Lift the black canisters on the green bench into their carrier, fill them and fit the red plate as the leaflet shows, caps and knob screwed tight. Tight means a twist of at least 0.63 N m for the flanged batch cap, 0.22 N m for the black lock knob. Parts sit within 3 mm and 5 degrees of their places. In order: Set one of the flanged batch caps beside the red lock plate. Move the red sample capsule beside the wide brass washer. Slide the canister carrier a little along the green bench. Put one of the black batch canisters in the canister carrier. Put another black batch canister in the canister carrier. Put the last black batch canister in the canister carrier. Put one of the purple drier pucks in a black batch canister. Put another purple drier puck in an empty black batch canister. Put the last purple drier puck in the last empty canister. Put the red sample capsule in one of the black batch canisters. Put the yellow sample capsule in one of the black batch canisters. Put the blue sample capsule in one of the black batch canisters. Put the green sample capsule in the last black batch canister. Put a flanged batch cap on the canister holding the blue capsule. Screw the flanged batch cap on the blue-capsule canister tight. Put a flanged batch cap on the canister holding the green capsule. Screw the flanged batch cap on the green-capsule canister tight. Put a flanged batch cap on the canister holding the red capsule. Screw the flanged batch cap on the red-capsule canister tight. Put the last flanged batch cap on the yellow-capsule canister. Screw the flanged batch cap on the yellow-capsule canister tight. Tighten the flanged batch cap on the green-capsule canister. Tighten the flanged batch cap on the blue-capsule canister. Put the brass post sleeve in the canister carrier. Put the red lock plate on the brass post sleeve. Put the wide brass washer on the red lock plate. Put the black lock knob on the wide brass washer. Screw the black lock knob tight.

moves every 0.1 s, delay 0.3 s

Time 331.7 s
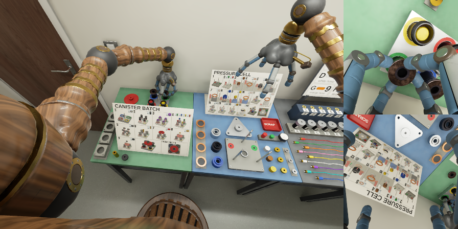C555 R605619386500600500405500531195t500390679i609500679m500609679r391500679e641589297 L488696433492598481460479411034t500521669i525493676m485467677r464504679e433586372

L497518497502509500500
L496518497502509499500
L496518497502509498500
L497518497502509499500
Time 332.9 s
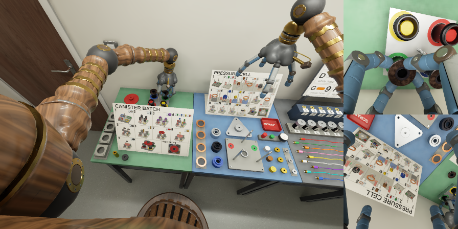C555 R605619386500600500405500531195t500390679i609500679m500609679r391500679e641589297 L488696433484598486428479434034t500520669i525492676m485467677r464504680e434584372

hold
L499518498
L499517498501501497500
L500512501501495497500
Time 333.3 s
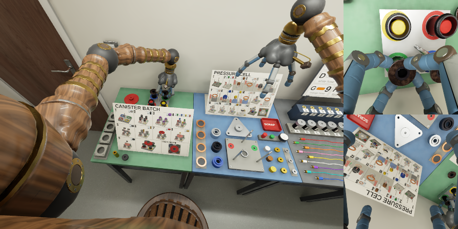C555 R605619386500600500405500531195t500390679i609500679m500609679r391500679e641589297 L487696433482598488422478442034t500521669i525493676m485467677r464504680e435584373

L501505505502489497500
L502499507502486497500
L502494508503486498500t500492498i478503488m505525488r527498486
L502493506503491498500t500496498i490498495m499508496r509500496
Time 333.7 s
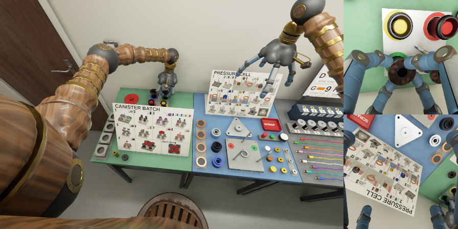C555 R605619386500600500405500531195t500390679i609500679m500609679r391500679e641589297 L487695433484598485428478435035t500522670i528496677m489468677r465503680e435584372

Lt500499498i497496498m496498500r498502500
Lt500500498i497496498m496497500r498501500
Lt500501499i498497498m496498499r499501499
Lt500502499i499498498m498498499r499500499
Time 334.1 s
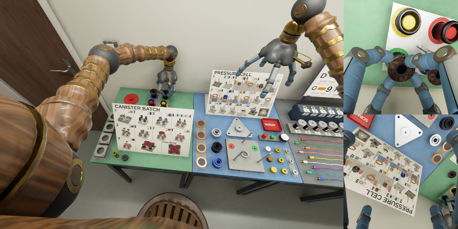C555 R605619385500600500405500531195t500390679i609500679m500609679r391500679e641589295 L488694434487598483437478425036t500523671i531498679m492467678r463502680e435585370

Lt500506502i504500499m501496499r496500499
Lt500513506i510503500m507495501r496498499
Lt500512506i511505500m509495501r497497499
Lt500509505i508504501m508497501r500498499
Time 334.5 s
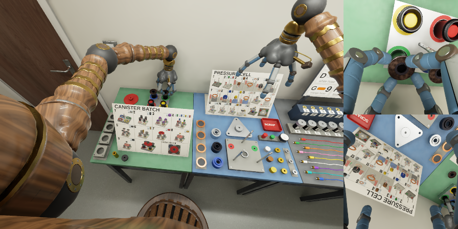C555 R605619384500600500405500531195t500390679i609500679m500609679r391500679e641589295 L488694434487598485437480425043t500526671i533495677m489463677r460503680e434584371

L500499498t500505503i503502501r501499500
L500491498i500501501m503499501
L500482499501500499500t500499501m502502501r502499500e499489501
L499479498505500496500t500493500i493500500m501508500r508499500
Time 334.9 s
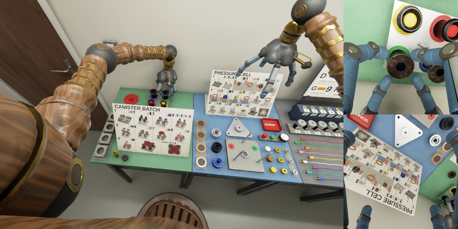C555 R605619384500600500405500531195t500390679i609500679m500609679r391500679e641589295 L488694434488598485437481425061t500540678i543500678m498459678r458501679e433584371

L498482498508500494500t500488500i489500500m500513500r512499500
L497489497509500492500t500488500i488500500m500513500r512500500
L498496497508500492500t500488500i488500500m500513500r513500500
L499499498505500495500t500495500i488500500m500507499r511500499
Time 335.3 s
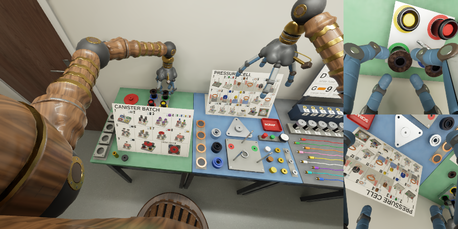C555 R605619384500600500405500531195t500390679i609500679m500609679r391500679e641589295 L488686434492599492436489424049t500534679i537500679m500465679r464500679e424577370

Lt500495500i495500500m500507499r506500499
Lt500497500i494500500r504500500
Lt500497499i496500498m500504498r503500498
Lt500493497i489500495m500510495r511500495
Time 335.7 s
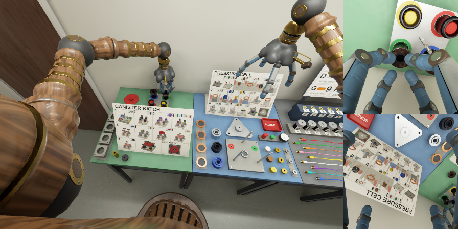C555 R605619385500600500405500531195t500390679i609500679m500609679r391500679e642589295 L488685434500600500436500423027t500523679i524500679m500477679r477500679e416576369

Lt500499499i498500499m500501499r502500499
L499498498t500497498i495500498m500505498r505500498
L499498498t500495497i492500496m500508496r507500496
L499499498t500494497i491500495r509500495
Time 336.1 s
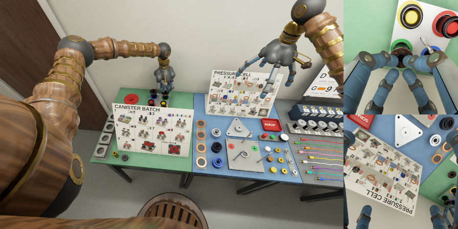C555 R605619384500600500405500531195t500390679i609500679m500609679r391500679e641589295 L488685434500600500436500423014t500517677i517500676m500484676r484500676e415576368

Li494500497r506500497
Lt500499500i498500499m500502499r502500499
Lt500508504i509500505m500491505r491500505
L500504499t500507504
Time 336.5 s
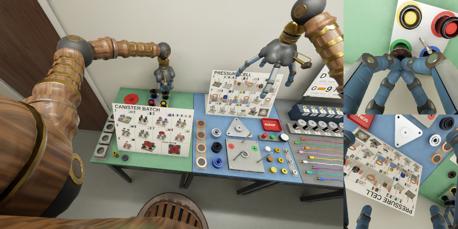C555 R605619385500600500405500531195t500390679i609500679m500609679r391500679e641589295 L488685434500600500436500423006t500514675i512500674m500489674r489500674e415575368

L500514500t500505503
L501516500500490500500e513511502
L501509499500471500500e509506501
L500501499501459500500e507504502
L499499499501455500500
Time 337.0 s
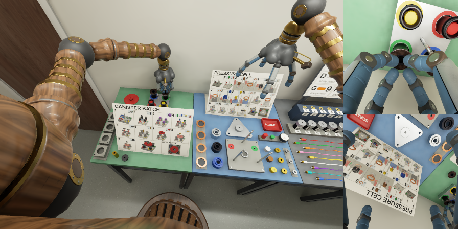C555 R605619385500600500405500531195t500390679i609500679m500609679r391500679e641589295 L488689434500600500437500422021t500520679i520501678m500480678r480500678e417578369

L499498499500455500500e506503501
L500499498500455500500
L500499499500455500500e506502501
L500500499500455500500
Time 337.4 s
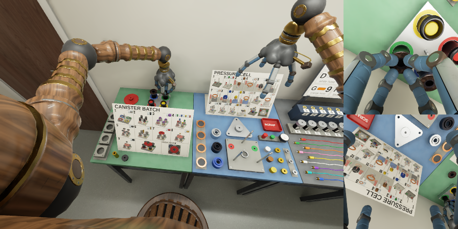C555 R605619384500600500405500531195t500390679i609500679m500609679r391500679e641589295 L488691434500600500495500400021t500521679i521501679m500480679r480500678e417578369

L500499499501456500500e505502501
L500499498501456500500
L499499499500455500500e506503501
L500503498500455500500
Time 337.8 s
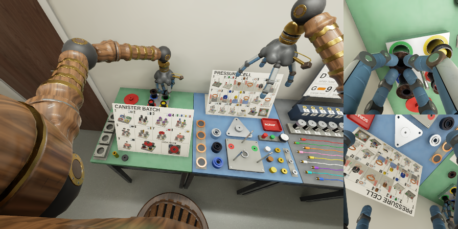C555 R605619385500600500405500531195t500390679i609500679m500609679r391500679e641589295 L488691434500600500560500420021t500521679i521500679m500480679r480500678e417578369

L500504499500477500500
L500505499500514500500e508506501
L499506499500538500500i500499501e506506500
L499506498500546500500e505507500
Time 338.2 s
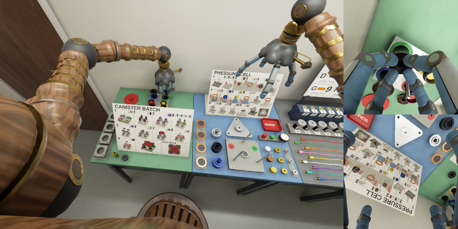C555 R605619385500600500405500531195t500390679i609500679m500609679r391500679e641589295 L488691434500600500596500473020t500519678i520501678m500480678r480500678e417579369

L499506498500548500500t500502501r499498501e505507500
L499506498500548500500t500503501i502502501m501498501e505507500
L498506498500547501500t500503502i502503502m501498502e507507501
L498506498500547501500i503503502r498498502e507507501
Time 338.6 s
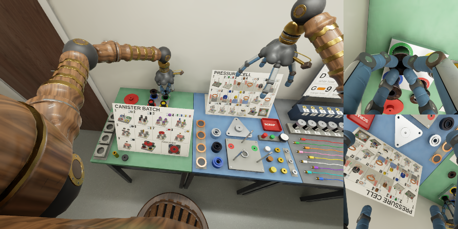C555 R605619385500600500405500531195t500390679i609500679m500609679r391500679e641589296 L488691435500600500569500427018t500519678i519498678m499481678r481501678e417579369

L498506498500547500500t500503502i503504502r498498502e504507500
L498504498500547500500i504504502m502497502e503506500
L498502499500541501500e506505501
L499500499500508501500t500503502m502496502r497498502
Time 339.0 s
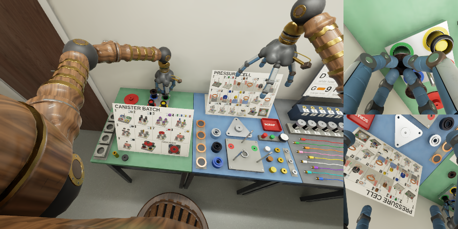C555 R605619385500600500405500531195t500390679i609500679m500609679r391500679e641589296 L488691435500600500504500400018t500519678i518498678m499481678r481500678e417579369

L499498498500473500500i504502501r497498501e504501501
L499498498500458500500t500502501m500497501
L500498498500454500500i501499500m499498500r499501500e506502501
L500498498500454500500t500499499i498498499r501501499
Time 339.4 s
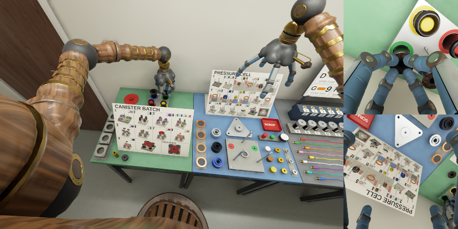C555 R605619385500600500405500531195t500390679i609500679m500609679r391500679e641589295 L488691434500600500475500403022t500521680i521502679m502480680r480499680e417578369

L500499499501454500500m499500499r502501499e507502502
L500500499501454500500t500498499m499502499r501501499
L500498499500455500500e506502501
L499501498500455500500
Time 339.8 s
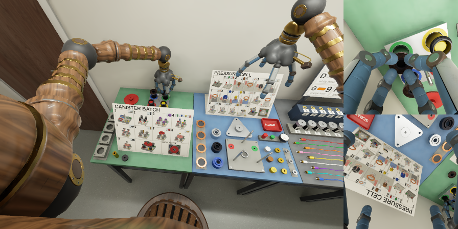C555 R605619385500600500405500531195t500390679i609500679m500609679r391500679e641589295 L488691434500600500544500410025t500522680i522501679m501478680r479499679e417578369

L500503499500454500500e506505500
L500505498500475500500
L499506499500513500500
L499507499500539500500e506508500
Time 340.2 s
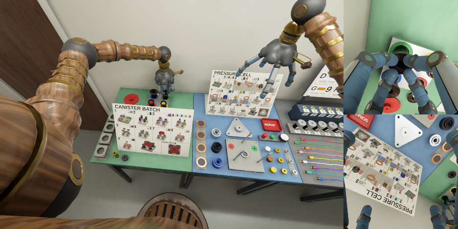C555 R605619385500600500405500531195t500390679i609500679m500609679r391500679e641589295 L488691434500600500592500460021t500520679i521500679m500479679r480500679e417578369

L499506498500547500500t500502501i501500501e505506500
L499505498500547500500r499499501e506506501
L499503498500547500500t500504501e505505501
L498498500495537498500t500510502i509502502m502491502r492498502
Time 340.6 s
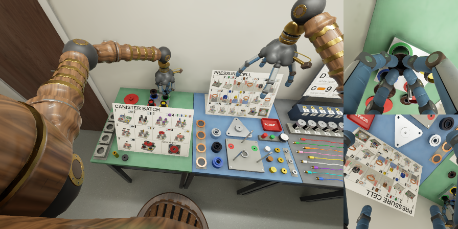C555 R605619385500600500405500531195t500390679i609500679m500609679r391500679e641589296 L488691435500600500580500440018t500518678i519499678m499481678r480501678e418579369

L497492502485518495500t500518501i517502501m502484501r485498501
L498490502484505494500t500517500i522501500m501477500r481499500
L500494499492501496500t500515500i518500500m500481500r483500500
L500500498t500508500i510499500m499490500
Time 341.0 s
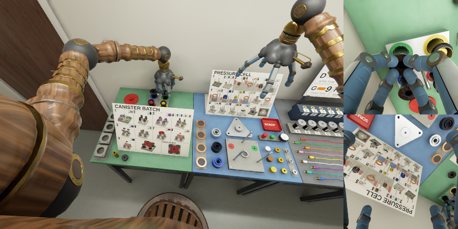C555 R605619385500600500405500531195t500390679i609500679m500609679r391500679e641589296 L488690435502600494534493406029t500525679i523500679m500477679r477500679e420581369

L500508497
L500512498
L500511499
L500506499
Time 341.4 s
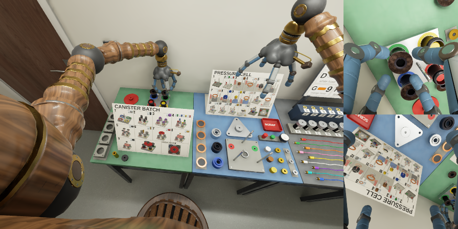C555 R605619384500600500405500531195t500390679i609500679m500609679r391500679e641589295 L488689435506598482532481407066t500542679i543500679m500457679r458499679e423584369

L500502498
L500500498500500500500
hold
hold
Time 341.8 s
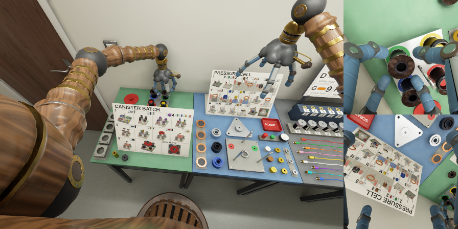C555 R605619384500600500405500531195t500390679i609500679m500609679r391500679e641589295 L488694434506598482532481407066t500543679i543500679m500457679r457499679e424587368

Lt500494500i495500500m500505500r506501500
hold
Lt500494500i495500500m500505500r506500500
Lt500494500i495500500m500505500r506500500
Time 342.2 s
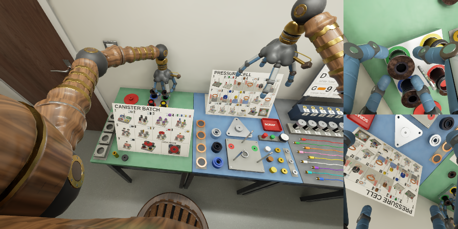C555 R605619384500600500405500531195t500390679i609500679m500609679r391500679e641589295 L488694434506598482532481407064t500541679i542500679m500458679r458500679e424587369

Lt500494500i495500500m500505500r501500500
Lt500494500i495500500m500505500r501500499
L500499499t500500499i495500500m500501500r500500499
Li498500500
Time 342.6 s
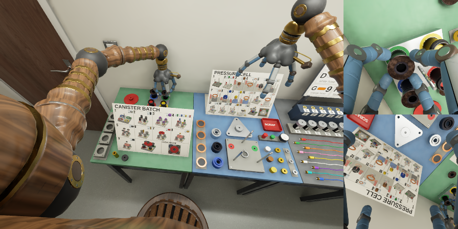C555 R605619384500600500405500531195t500390679i609500679m500609679r391500679e641589295 L488694434506598482532481407050t500534679i535500679m500464679r463500680e424587369

Lt500489495i488500494m500514494r515500494
Lt500479491i476500487m500527487r528500487
Lt500474487i467500480m500535480r537500480
hold
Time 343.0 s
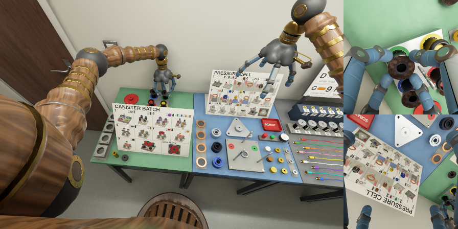C555 R605619385500600500405500531195t500390679i609500679m500609679r391500679e641589295 L488694435506598482532481407048t500533678i533500679m500466679r463500679e424587369

Lt500481490m500531482r535499481
Lm500530483
Li468498482
L499501499
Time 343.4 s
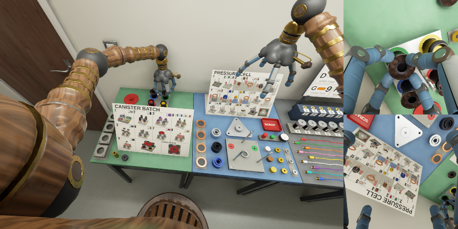C555 R605619385500600500405500531195t500390679i609500679m500609679r391500679e641589295 L488694434506598481532480407036t500526676i531502678m500470677r465501678e424587369

L500505497e506502501
L500510496e507504500
L501514494
L501518493
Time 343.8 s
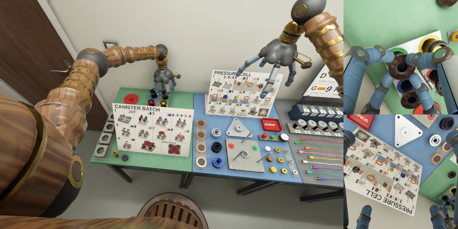C555 R605619385500600500405500531195t500390679i609500679m500609679r391500679e641589296 L488694434507598481532480407036t500526676i531502678m500471677r465501678e425587369

L502522491
L502524491
hold
L501524492
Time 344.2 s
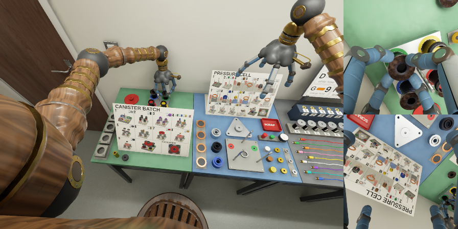C555 R605619385500600500405500531195t500390679i609500679m500609679r391500679e641590297 L489695434507598481532480407036t500525675i531501678m500469677r465500678e425588370

hold
hold
L501524492501508501500
L501524492501516501500
L500524492501519501500
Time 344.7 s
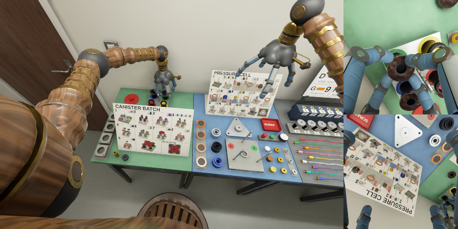C555 R605619386500600500405500531195t500390679i609500679m500609679r391500679e641590297 L489695435507598481532480407036t500524675i531500678m501469677r465499678e425588370

L499524492501519501500
L498523492501520500500e510509500
L498523492502520500500
L497523493502515501500
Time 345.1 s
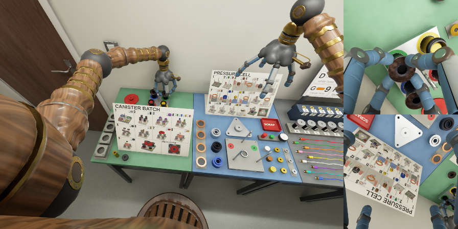C555 R605619386500600500405500531195t500390679i609500679m500609679r391500679e641590297 L489695434503598480512480403036t500524675i528497676m495469677r462503679e429588371

L496523493501511501500
L496523494501510500500
L495523494502509500500t500484492i476508486
L495523494502509500500
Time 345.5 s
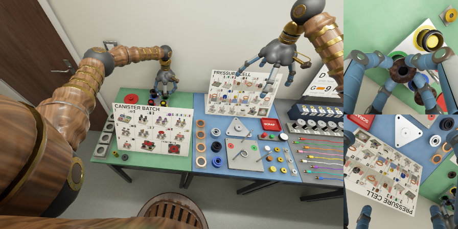C555 R605619386500600500405500531195t500390679i609500679m500609679r391500679e641589297 L489695434498598480491480403036t500524674i525492674m488468677r461507679e431587371

L495523494502509500500
L495523495502509500500
L494522495502510500500
L494522495502510499500
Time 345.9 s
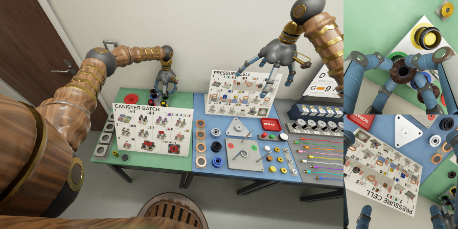C555 R605619386500600500405500531195t500390679i609500679m500609679r391500679e641589297 L489695434496598479482479404036t500523674i523490673m488468677r460509679e432587372

L494522495502509499500
L494522495503509500500
L495522495503510500500
L495522495502510499500
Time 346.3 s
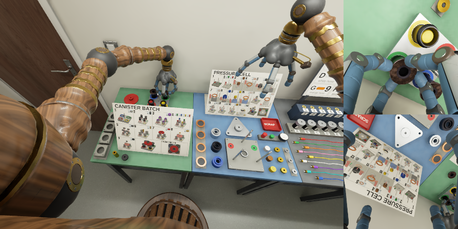C555 R605619386500600500405500531195t500390679i609500679m500609679r391500679e640589297 L489695433495598480473479406036t500523674i523489673m487468677r460510679e432588372

L495522496502509499500e501508498
L495522496502509499500e501507498
L495522496502509499500
L495522496502509499500
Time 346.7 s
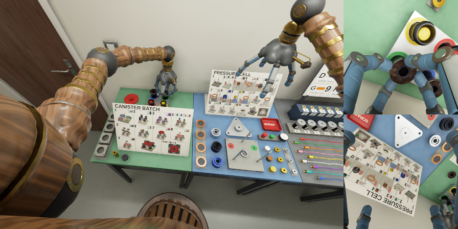C555 R605619386500600500405500531195t500390679i609500679m500609679r391500679e640589297 L489695433493598480464479409036t500523674i523489673m488468677r460510679e433587372

L495522496502509499500
L495522496502513499500
L495522497502518499500
L494522497502516499500
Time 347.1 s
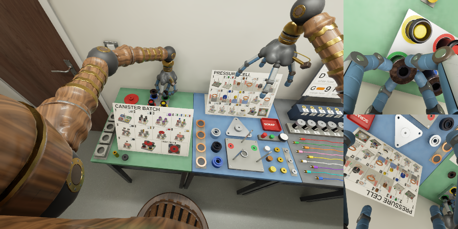C555 R605619386500600500405500531195t500390679i609500679m500609679r391500679e641589297 L489695433491598481455479413036t500523674i523489673m488468677r460510679e433587372

L495522497502512499500
L496522497502509498500
L496522497502508498500
L496522497502508498500
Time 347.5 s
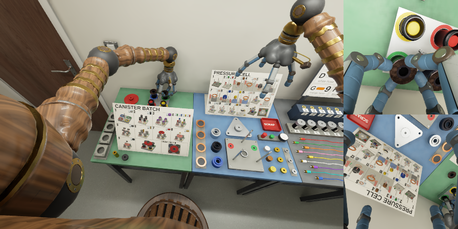C555 R605619386500600500405500531195t500390679i609500679m500609679r391500679e640589297 L488695433487598483440479423036t500524674i523489673m488468677r461510679e434586372

L496522497502509498500
L495522497502514498500e497507499
L495522498501518498500e498506498
L496522497501513498500
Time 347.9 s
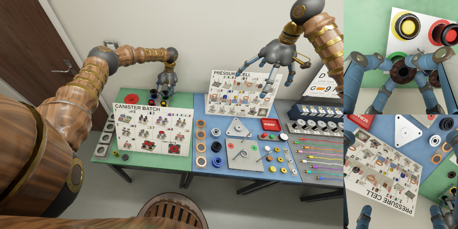C555 R605619386500600500405500531195t500390679i609500679m500609679r391500679e641589298 L488695433485598485433479429036t500524674i523489673m488468677r460510679e434586372

hold
L497522497502503497500
hold
hold
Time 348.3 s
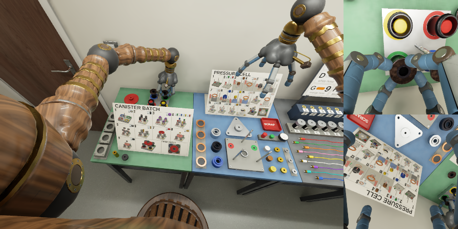C555 R605619386500600500405500531195t500390679i609500679m500609679r391500679e641589298 L488695433482598487422478441036t500524674i523490673m489468677r461510679e435584373

L498516501501495497500
L499509504501488497500
L499503506502486497500
L500498507502487498500t500486494i480504490m504524488r530495486
